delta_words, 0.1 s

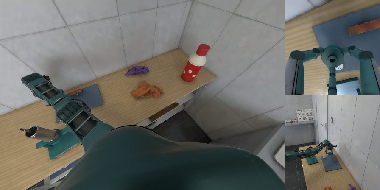R -587 560 330, -8 100 4, 94 9 -33, 51, tips 0 -33 151, 30 17 152, -30 17 151. Base. Camera 636, 0 84 55, 100 0 0

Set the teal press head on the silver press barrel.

R up 28 close 15t500521491i472484486m526485488 B500500500
